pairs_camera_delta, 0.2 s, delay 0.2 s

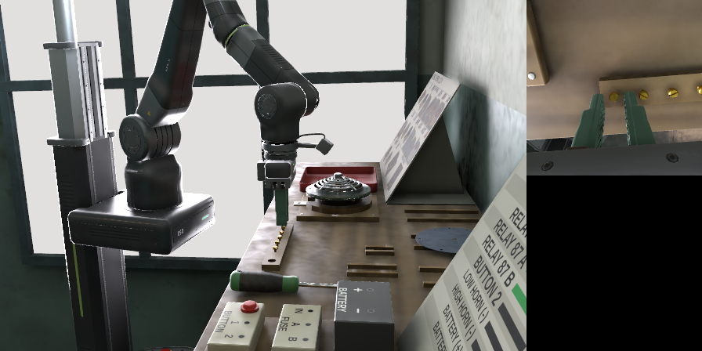R 38 82 1157, 3 97 23, -15 23 -96, 19. Base. Camera 378, -4 -97 -23

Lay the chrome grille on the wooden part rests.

position x=+1 y=-13 z=-2 grip=+13 | base forward=+0 left=+0 turn_left=+0.0
